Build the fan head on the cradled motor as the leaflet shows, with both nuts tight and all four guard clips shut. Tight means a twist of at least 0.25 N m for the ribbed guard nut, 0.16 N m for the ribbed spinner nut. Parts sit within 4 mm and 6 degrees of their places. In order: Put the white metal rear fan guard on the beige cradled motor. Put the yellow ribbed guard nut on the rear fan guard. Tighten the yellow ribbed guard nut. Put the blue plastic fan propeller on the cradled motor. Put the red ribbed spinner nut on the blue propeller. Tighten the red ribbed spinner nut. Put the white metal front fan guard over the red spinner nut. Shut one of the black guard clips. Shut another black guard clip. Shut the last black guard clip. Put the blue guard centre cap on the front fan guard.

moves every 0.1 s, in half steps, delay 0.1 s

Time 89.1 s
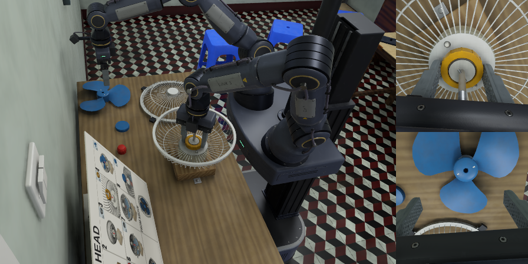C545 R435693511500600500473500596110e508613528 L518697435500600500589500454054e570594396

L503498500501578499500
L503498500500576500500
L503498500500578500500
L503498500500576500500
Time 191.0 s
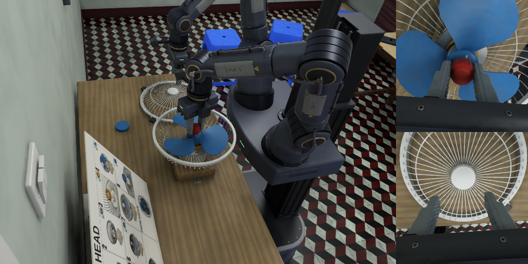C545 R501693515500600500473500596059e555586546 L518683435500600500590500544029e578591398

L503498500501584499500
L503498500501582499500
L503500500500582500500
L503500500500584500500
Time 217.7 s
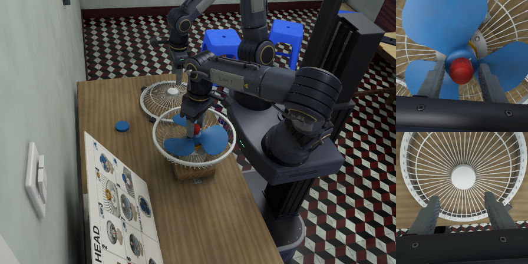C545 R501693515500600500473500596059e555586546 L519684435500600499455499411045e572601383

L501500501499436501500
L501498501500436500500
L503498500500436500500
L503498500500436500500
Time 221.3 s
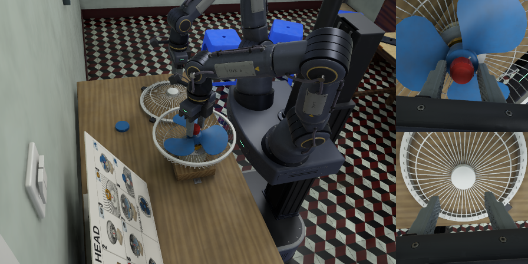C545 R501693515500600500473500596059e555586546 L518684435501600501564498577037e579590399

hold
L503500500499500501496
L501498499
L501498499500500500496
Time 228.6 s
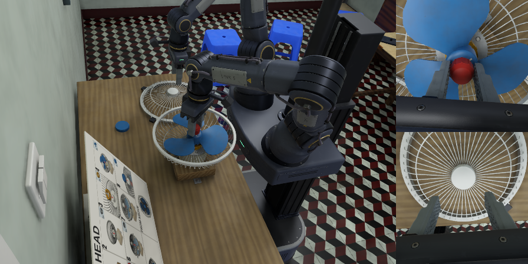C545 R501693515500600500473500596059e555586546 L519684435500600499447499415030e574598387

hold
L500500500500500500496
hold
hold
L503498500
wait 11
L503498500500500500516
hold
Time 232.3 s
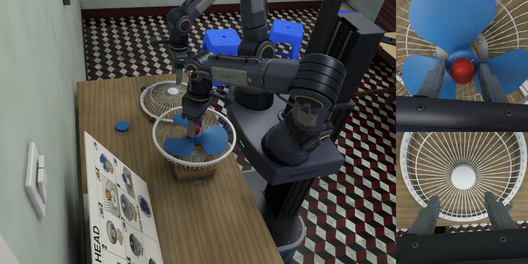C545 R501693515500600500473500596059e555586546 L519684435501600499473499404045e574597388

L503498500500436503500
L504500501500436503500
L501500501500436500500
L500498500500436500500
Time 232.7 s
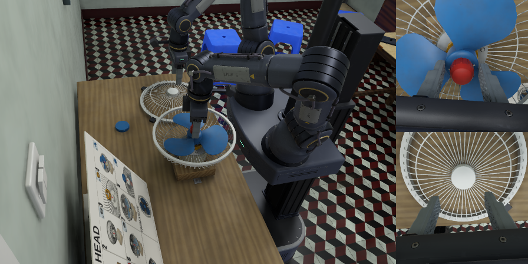C545 R501693515500600500473500596059e555586546 L519684435500600499519499402045e576595391

L500498500500436500500
L503498500501436501500
L503498500501438501500
L503500500499436501500
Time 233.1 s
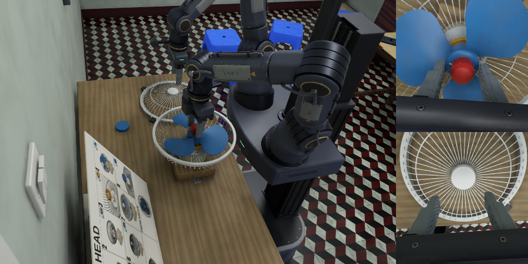C545 R501693515500600500473500596059e555586546 L518684435500600500556500417045e577593393

L503500500499434501500
L503498500500436500500
L501498499500438500500
L500498500500436500500
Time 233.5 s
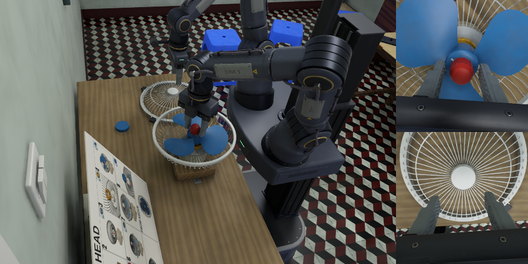C545 R501693515500600500473500596059e555586546 L518684435500600499590500457045e578592396

L501498501501436501500
L503498500501436501500
L503500500499436501500
L501500501499438501500
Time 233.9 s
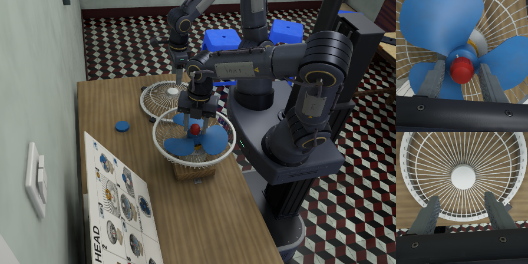C545 R501693515500600500473500596059e555586546 L518684435500600499600500497045e578591398

L501500501500436500500
L503498500500436500500
L503498500500436500500
L501498501501438501500
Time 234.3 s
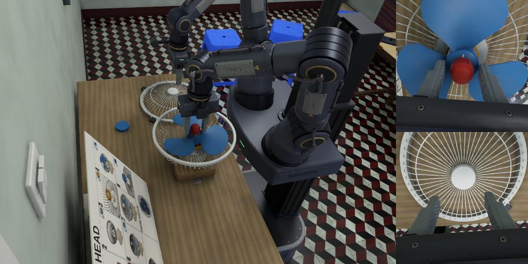C545 R501693515500600500473500596059e554586546 L518684435500600499591501542045e579590400

L500500500501436501500
L501500499500436500500
L503498500500436500500
L503498500499448501500
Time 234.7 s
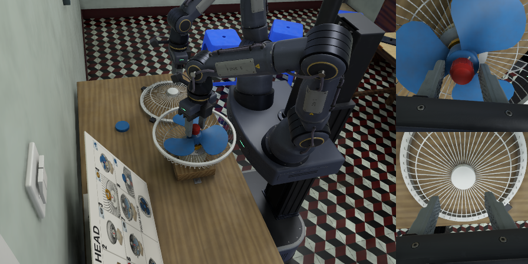C545 R501693515500600500473500596059e554586546 L518684435500600499563501578045e579589401

L503498500499472501500
hold
hold
hold
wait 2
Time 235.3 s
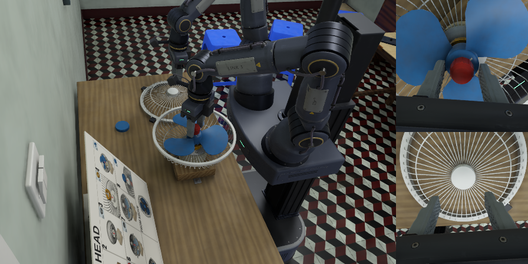C545 R501693515500600500473500596059e554586546 L518684435499600499553502585045e580589402

hold
L501500499500500500496
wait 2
L501498501500500500496
hold
L503498500500500500496
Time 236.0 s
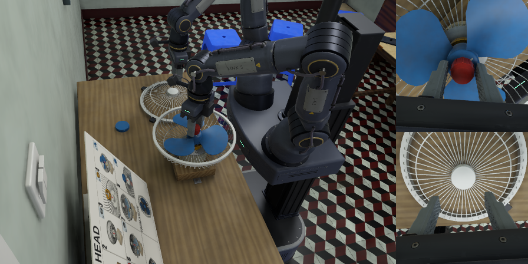C545 R501693515500600500473500596059e554586546 L518684434500600499553501585037e579589402

L503500500
L503500500500500500496
hold
L501498499500500500496
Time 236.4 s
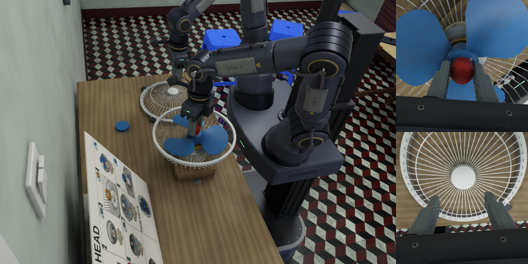C545 R501693515500600500473500596059e554586546 L518684435500600499553501585029e579589402

hold
hold
hold
hold
hold
hold
L501498501
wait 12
L503498500500506500500
L503498500500518500500
L503500500500528500500
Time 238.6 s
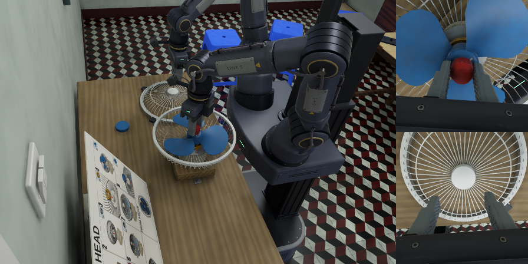C545 R501693515500600500473500596059e555586546 L518684435500600499555501583029e579589402

L503500500500532500500
L501498501500532500500
L501498501500532500500
L503500500500532500500
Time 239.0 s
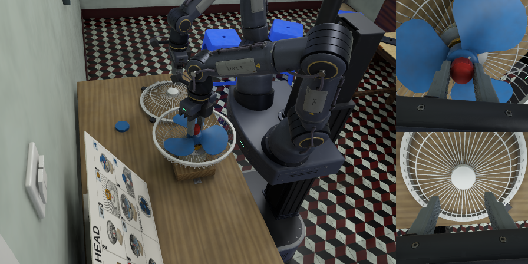C545 R501693515500600500473500596059e555586546 L518684435499600499574501567029e579589401

L503500500500532500500
L503498500500532500500
L503498500500532500500
L503498500500532500500
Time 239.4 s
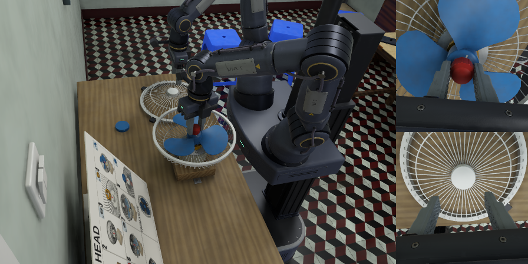C545 R501693515500600500473500596059e555586546 L518684435499600499588501548029e579589400

L503498500499532499500
L503498500499532499500
L503498500500532500500
L503500500501532499500
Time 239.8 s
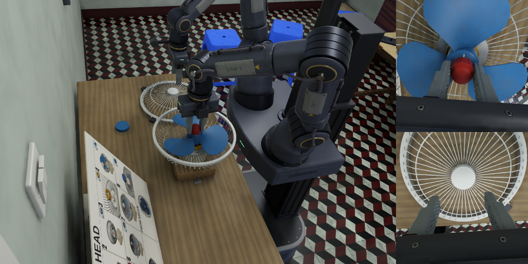C545 R501693515500600500473500596059e555586546 L518684435499600499596501529029e579590399

L503500500501532499500
L503498500500532500500
L503498500500532500500
L503498500500526500506
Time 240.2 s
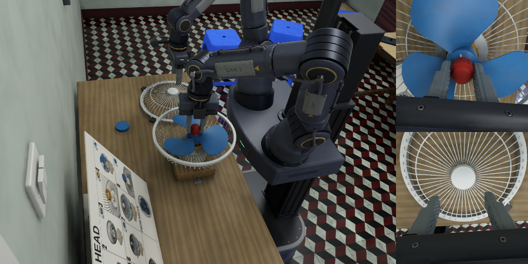C545 R501693515500600500473500596059e555586546 L518684435500600499600501503029e579590398

hold
hold
hold
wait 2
L503498500500514500500
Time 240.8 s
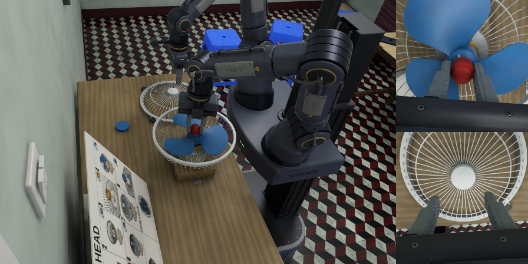C545 R501693515500600500473500596059e555586546 L518684435499600499600501497029e579590398

L503498500500544500500
L503498500499568499500
L503498500499576499500
L503498500500576500500
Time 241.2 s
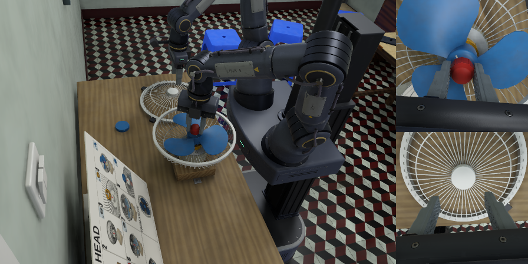C545 R501693515500600500473500596059e555586546 L518684435499600499590500457030e578591396

L503500500501576499500
L503500500499570499500
L501500499500548500500
L501500499500534500500
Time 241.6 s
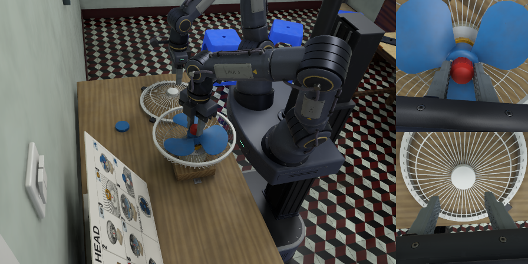C545 R501693515500600500473500596059e555586546 L518684435500600499562500421030e577593394

L503500500500528500500
L501500501500528500500
L503498500500526500500
L500498500500526500500
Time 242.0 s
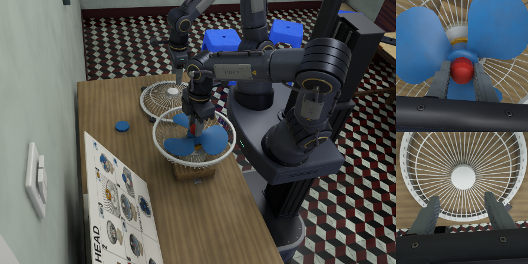C545 R501693515500600500473500596059e555586546 L518684435500600499548500412030e577593393

L501498501500526500500
L503498500500526500500
L503500500499536499500
L500500500499556499500
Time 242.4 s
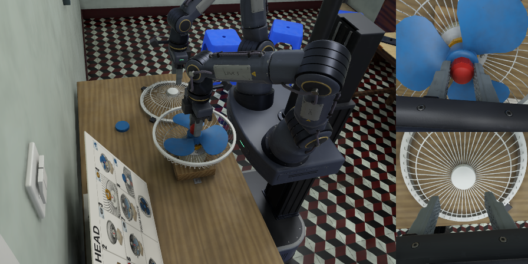C545 R501693515500600500473500596059e555586546 L519684435500600499527499404030e576594393

L500500500500572500500
L503498500500478500500
hold
hold
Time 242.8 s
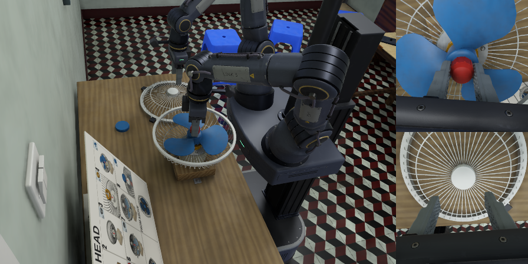C545 R501693515500600500473500596059e555586546 L518684435500600499522499402029e576594392

hold
hold
L503498500500500500516
hold
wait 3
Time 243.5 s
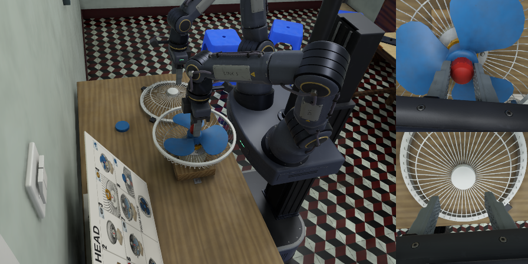C545 R501693515500600500473500596059e555586546 L519684435500600499525499403045e576594392

hold
L500500500
hold
hold
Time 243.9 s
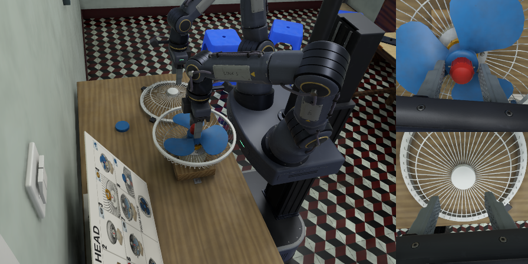C545 R501693515500600500473500596059e555586546 L518684435500600499525499403045e576594392

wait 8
L503498500500488500500
L503498500500464500500
L503498500500444500500
L501498501500436503500
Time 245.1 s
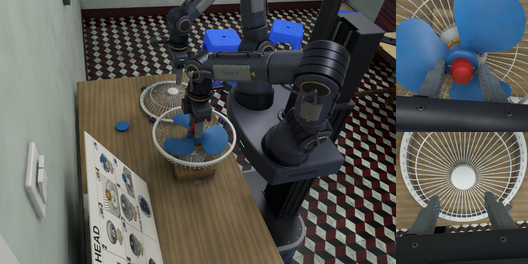C545 R501693515500600500473500596059e555586546 L518684435501600499540499409045e577593394

L501500501500436503500
L501500501500436500500
L503500500500436500500
L503498500500436500500
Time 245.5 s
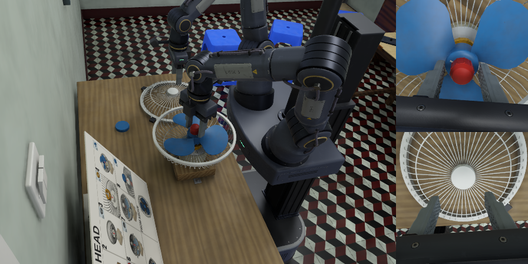C545 R501693515500600500473500596059e555586546 L518684435500600500577500436045e577592396

L503498500500436500500
L501498501500448500500
L501498501499472501500
hold
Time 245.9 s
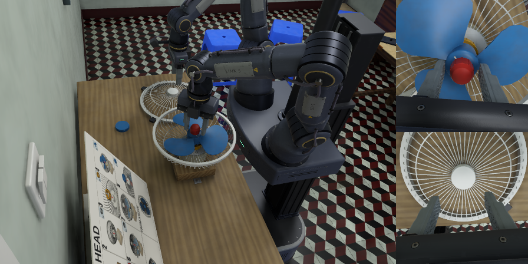C545 R501693515500600500473500596059e554586546 L518684435500600499596500473045e578591398

hold
L503500500
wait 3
L501498499500500500496
hold
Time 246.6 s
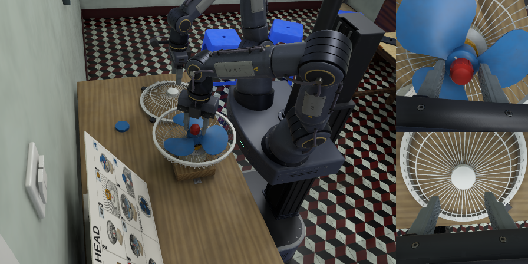C545 R501693515500600500473500596059e555586546 L518684435500600499596500473045e578591398

hold
L503500500501500501496
hold
L503498500500500500496
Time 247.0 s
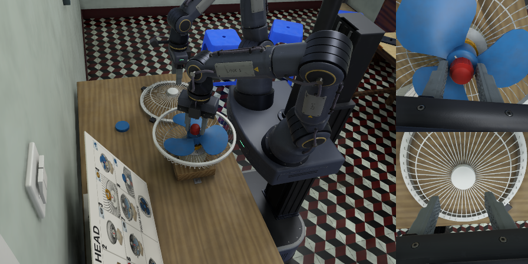C545 R501693515500600500473500596059e555586546 L518684435499600500596501473037e579591397

L501498501
L501498501500500500496
hold
L503500500500500500496
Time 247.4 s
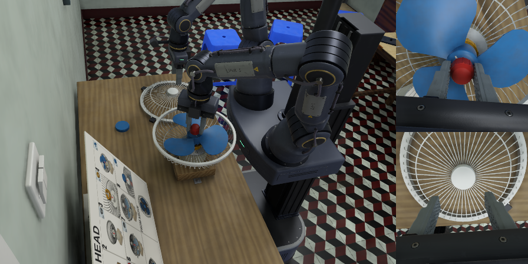C545 R501693515500600500473500596059e555586546 L518684435500600499596500473029e578591398

hold
hold
hold
hold
L503498500
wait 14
L501498501500504500500
L501498501500512500500
L503498500500520500500
L503498500500522500500
L503498500500516500500
